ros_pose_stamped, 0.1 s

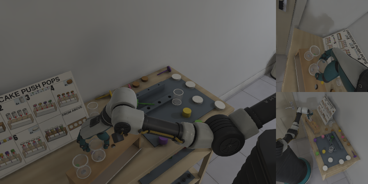R 664 -71 186, 1 -4 -100, 98 20 1, 44, tips 15 13 124, 24 72 126, 6 73 125, -10 43 56, -22 42 51. Base. Camera 468 343 803, 9 -76 -65, -99 -12 1
pose: {position: {x: 0.6644, y: -0.0709, z: 0.1858}, orientation: {x: 0.634, y: 0.773, z: -0.012, w: 0.019}}
gripper: {position: 0.0444}
thumb: {thumb_x: 0.0154, thumb_y: 0.0129, thumb_z: 0.1244}
index: {index_x: 0.0237, index_y: 0.0716, index_z: 0.1257}
middle: {middle_x: 0.0062, middle_y: 0.0729, middle_z: 0.1251}
ring: {ring_x: -0.0100, ring_y: 0.0426, ring_z: 0.0560}
little: {little_x: -0.0217, little_y: 0.0417, little_z: 0.0508}
base: {forward: 0.0000, left: 0.0000, turn_left: 0.000}

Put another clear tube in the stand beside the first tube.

pose: {position: {x: 0.6641, y: -0.0709, z: 0.1801}, orientation: {x: 0.634, y: 0.773, z: -0.012, w: 0.020}}
gripper: {position: 0.0299}
thumb: {thumb_x: 0.0158, thumb_y: 0.0239, thumb_z: 0.1234}
index: {index_x: 0.0231, index_y: 0.0676, index_z: 0.1247}
middle: {middle_x: 0.0068, middle_y: 0.0660, middle_z: 0.1232}
ring: {ring_x: -0.0105, ring_y: 0.0421, ring_z: 0.0565}
little: {little_x: -0.0209, little_y: 0.0409, little_z: 0.0515}
